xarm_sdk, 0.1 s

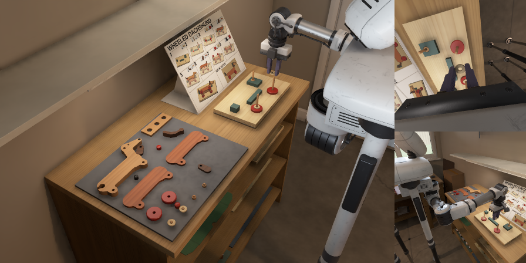R 572 -391 144, 0 1 -100, -100 1 0, 23. Base. Camera 88 900 956, 42 -64 -64, -84 -54 -1
arm.set_servo_cartesian([571.7, -391.1, 143.7, -179.9, 0.4, -90.5])
arm.set_gripper_position(176)
base.move(0.0, 0.0, 0.0)

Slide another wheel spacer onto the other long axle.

arm.set_servo_cartesian([574.7, -417.7, 132.7, -179.8, 0.0, -90.5])
arm.set_gripper_position(98)
